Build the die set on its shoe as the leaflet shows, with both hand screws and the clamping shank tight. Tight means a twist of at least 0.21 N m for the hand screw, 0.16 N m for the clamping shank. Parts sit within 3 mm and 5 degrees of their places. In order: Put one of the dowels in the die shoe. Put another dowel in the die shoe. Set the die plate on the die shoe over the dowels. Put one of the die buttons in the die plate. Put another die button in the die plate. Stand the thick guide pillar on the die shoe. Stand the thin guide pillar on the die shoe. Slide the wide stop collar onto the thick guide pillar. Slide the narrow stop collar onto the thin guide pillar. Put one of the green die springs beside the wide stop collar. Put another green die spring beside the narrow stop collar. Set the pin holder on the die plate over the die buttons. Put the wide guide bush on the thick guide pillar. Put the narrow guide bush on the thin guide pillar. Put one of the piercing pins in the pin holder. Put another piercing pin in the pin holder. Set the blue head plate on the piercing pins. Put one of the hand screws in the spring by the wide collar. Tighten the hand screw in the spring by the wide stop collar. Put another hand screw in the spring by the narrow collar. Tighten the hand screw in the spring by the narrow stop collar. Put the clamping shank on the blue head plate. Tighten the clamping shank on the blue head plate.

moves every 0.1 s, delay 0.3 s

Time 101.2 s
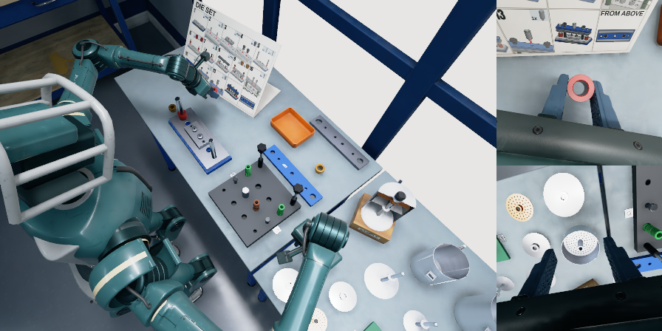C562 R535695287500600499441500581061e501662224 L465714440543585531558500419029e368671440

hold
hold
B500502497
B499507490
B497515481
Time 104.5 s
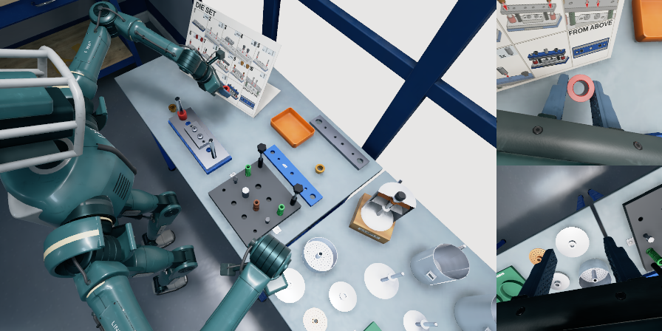C562 R507695275499600500463500593061e459662223 L476714441549585519537500407029e383651462

L503499493
L507499485e513493495
L511499473e522490491
L514499465e529491488
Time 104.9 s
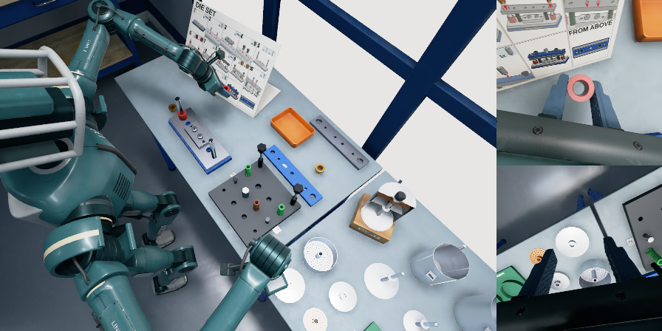C562 R507695276499600500463500593061e459662223 L476714441549585519537500407029e383651461

L513500468e527494488
L509500479e518496491
L504500490e507498496
Le502499499
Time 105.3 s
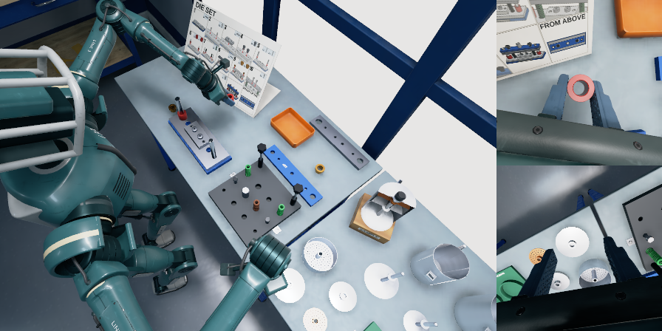C562 R507695275499600500463500593061e459662223 L482714428548585520537501407029e394647457

hold
hold
hold
B499504500
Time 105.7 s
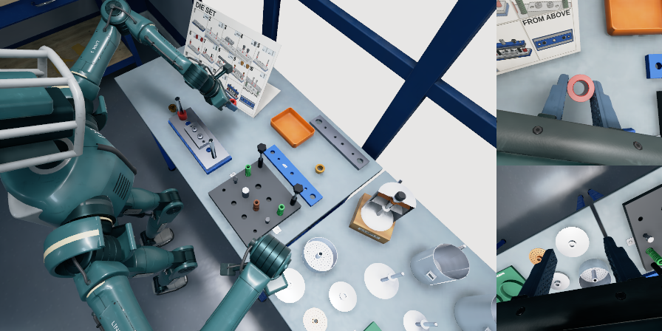C562 R507695276499600500463500593061e459662223 L483714425549585520537500407029e396646455

B497510500
B495518500
B493525501
B492530501
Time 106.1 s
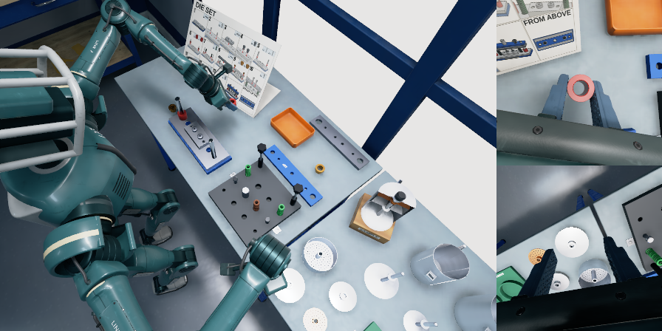C562 R506695276499600500463500593061e459662223 L482714426549585520537501407029e396646456

B492532501
B491533500
B491532500
B492529501
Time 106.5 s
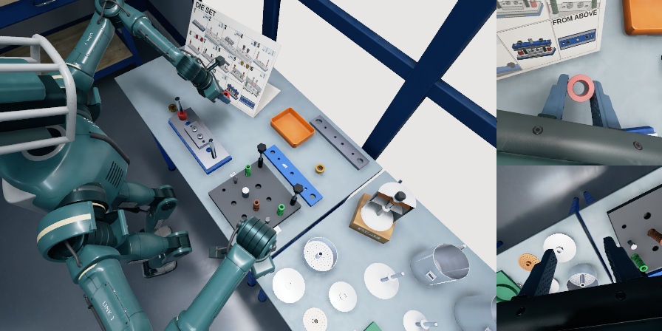C562 R498695287499600500462500593061e451662234 L474714437549585520537500407029e388646467

B494524501
B495518500
B497511500
hold
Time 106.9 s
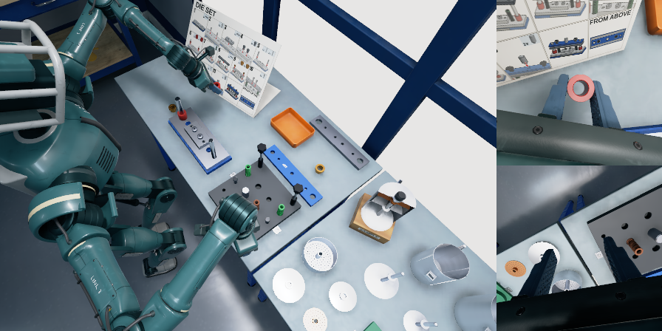C562 R491695297500600500462500593061e444662243 L466714446549585520537500407029e381646475

hold
hold
hold
hold
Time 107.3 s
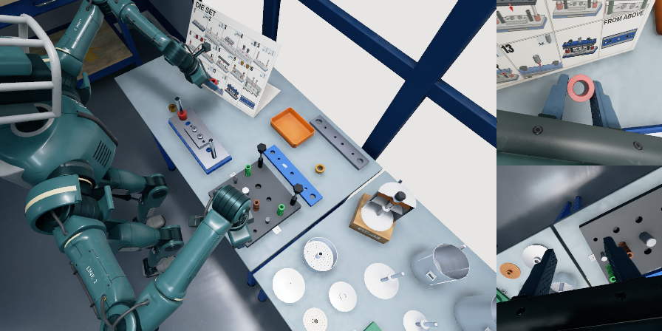C562 R489695300500600499462500593061e441662247 L464714450549585520537500407029e377646480

hold
Le499514505
Le498525509
Le499528508
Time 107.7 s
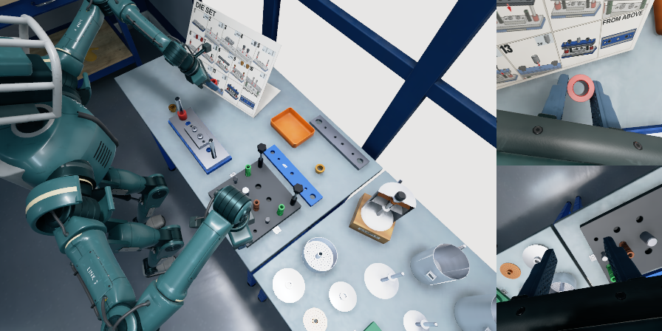C562 R489695300499600500462500593061e441662247 L464714449549585520537500407029e378646480

Le499527507
L500500500e500527505
Le500527504
Le501525502
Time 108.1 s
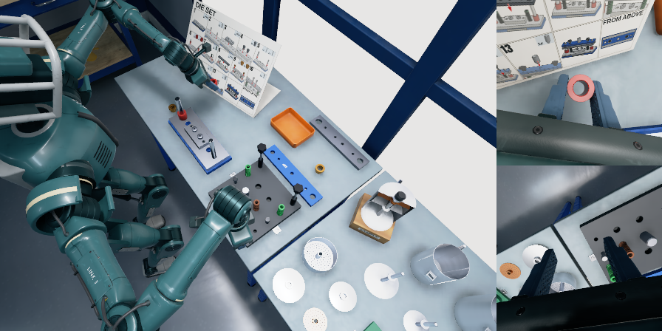C562 R489695300499600500462500593061e441662247 L464714449548585520537500407029e377654482

Le500525502
Re500500500 Le501527500
Le502521499
L500501500
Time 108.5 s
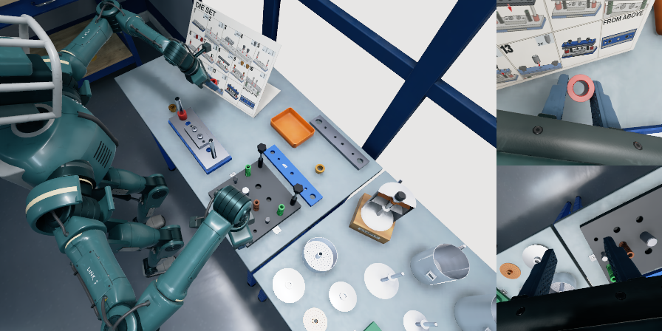C562 R489695300499600500462500593061e441662247 L464714449549585519537500407029e377668484

L500500500
hold
hold
L500497493500503500500
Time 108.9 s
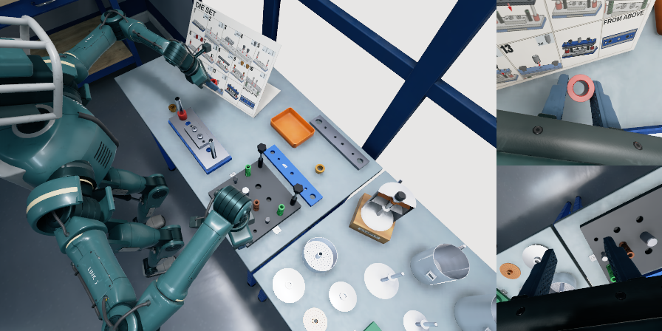C562 R489695300499600500462500593061e441663247 L464714450549585520537500407029e377674484

L501493485500507500500
L502487471500516500500
L502483458500524500500
L502481447500529500500
L503481439500532500500
